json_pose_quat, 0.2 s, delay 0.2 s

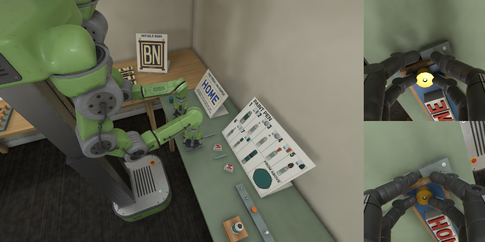R 403 -110 44, 1 2 -100, -91 41 0, 13, tips 18 -15 147, 18 15 146, -18 12 143, -18 -19 147. L 418 116 39, 1 -1 -100, 91 -42 2, 13, tips 18 15 147, 18 -14 147, -18 -17 146, -18 19 147. Base. Camera 177 -598 920, 20 59 -78, 94 -34 -1
{"right": {"position": [0.403, -0.110, 0.044], "rotation": [0.008, -0.542, 0.840, 0.005], "gripper": 0.013, "thumb": [0.018, -0.015, 0.147], "index": [0.018, 0.015, 0.146], "middle": [-0.018, 0.012, 0.143], "ring": [-0.018, -0.019, 0.147]}, "left": {"position": [0.418, 0.116, 0.039], "rotation": [0.008, 0.842, 0.540, 0.004], "gripper": 0.013, "thumb": [0.018, 0.015, 0.147], "index": [0.018, -0.014, 0.147], "middle": [-0.018, -0.017, 0.146], "ring": [-0.018, 0.019, 0.147]}, "base": [0.000, 0.000, 0.000]}

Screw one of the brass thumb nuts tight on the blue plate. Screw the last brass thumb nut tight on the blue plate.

{"right": {"position": [0.401, -0.112, 0.034], "rotation": [0.000, -0.537, 0.843, 0.000], "gripper": 0.014, "middle": [-0.018, 0.015, 0.147], "ring": [-0.018, -0.016, 0.146]}, "left": {"position": [0.421, 0.114, 0.033], "rotation": [0.003, 0.909, 0.417, 0.002], "gripper": 0.014, "index": [0.018, -0.015, 0.147], "middle": [-0.018, -0.015, 0.147], "ring": [-0.018, 0.015, 0.147]}}
